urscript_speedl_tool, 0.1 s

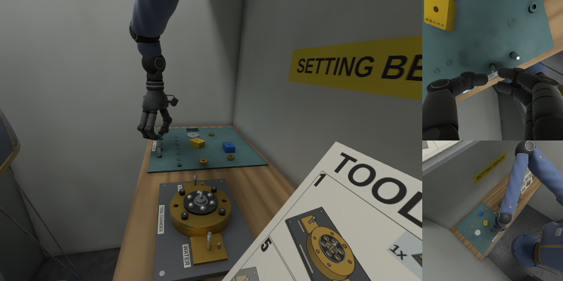R -191 265 685, 0 100 0, -37 0 -93, 16, tips 0 -20 159, 15 18 160, -15 18 160. Camera 328, 2 37 93, 100 -5 0

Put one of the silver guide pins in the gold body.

speedl(in_tool([-0.001, -0.002, 0.068, 0.00, 0.00, 0.00]), a=5)
rq_move(228)
set_thumb([0.000, 0.000, 0.000])
set_index([0.000, 0.000, 0.000])
set_middle([0.000, 0.000, 0.000])
